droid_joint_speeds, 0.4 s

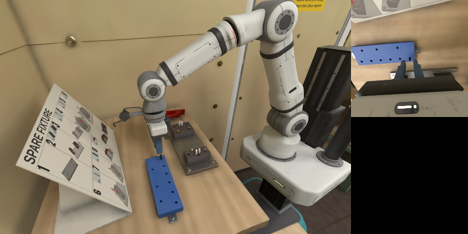R joints 11 23 95 0 62 -2, 583 -104 78, -1 0 -100, -15 -99 0, 20. Torso joints 399. Camera 722 318 473, -38 -76 -53, -89 46 -2

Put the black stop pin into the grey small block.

[0.01, 0.02, 0.01, 0.03, -0.03, 0.00, 0.82, 0.000]
